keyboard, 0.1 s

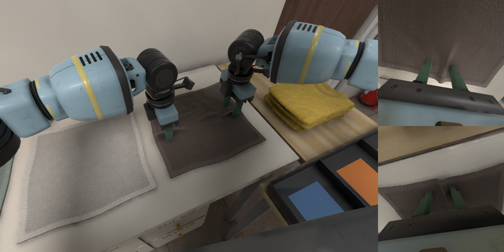R 138 439 423, 0 100 0, 40 0 -92, 44. L -68 439 334, 0 100 0, 40 0 -92, 44. Base. Head -12 52. Camera 1275, 0 78 62, 100 0 0

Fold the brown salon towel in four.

R> x6 L> x6
